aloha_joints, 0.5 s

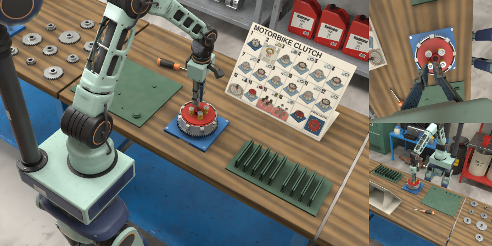R joints -1 28 -13 108 9 45 67, 488 -83 1004, 0 0 -100, -100 -9 0, 15. Torso joints 431. Base. Camera -550 -662 2113, 59 36 -72, 56 -83 5
[-0.012, 0.489, -0.234, 1.888, 0.152, 0.780, 1.176, 0.11, 0.431, 0.000, 0.000, 0.000]

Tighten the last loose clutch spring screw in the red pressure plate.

[-0.008, 0.506, -0.231, 1.889, 0.158, 0.764, 1.172, 0.00, 0.431, 0.000, 0.000, 0.000]
